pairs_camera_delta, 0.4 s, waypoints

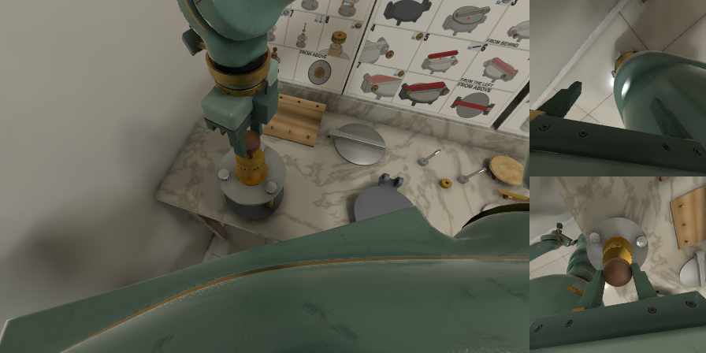R -28 -64 349, 0 44 90, 50 -78 38, 42. L -240 453 761, 0 44 90, 97 -23 11, 110. Base. Head -15 64. Camera 1351, 0 -44 -90

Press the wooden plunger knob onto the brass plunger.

R: position x=+0 y=+0 z=+1 rotation rx=+0.2 ry=+0.0 rz=+0.0 grip=-10 | L: position x=+0 y=+0 z=+0 | base forward=+0 left=+0 turn_left=+0.0 | head pan=+0.0 tilt=-0.1
